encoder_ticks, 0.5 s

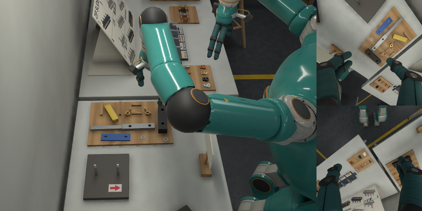R joints 126 50 -50 113 116 -111 10, 368 -53 242, 0 0 -100, 0 100 0, 126, tips 0 -75 146, 12 74 147, -12 74 147. L joints 147 82 -97 106 -62 93 32, 470 240 212, -1 0 -100, 94 -35 -1, 82, tips 0 50 146, 12 -49 147, -12 -49 147. Torso joints 363. Camera 79 996 971, 32 -65 -69, -88 -47 3
3483,2616,1475,3339,3369,787,2159,126,0,-75,146,12,74,147,-12,74,147,3719,2983,942,3258,1337,3111,2413,82,0,50,146,12,-49,147,-12,-49,147,363

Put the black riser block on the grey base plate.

3484,2616,1475,3339,3369,787,2159,126,0,-75,146,12,74,147,-12,74,147,3709,2933,892,3305,1319,3014,2700,64,0,41,146,12,-40,147,-12,-40,147,363
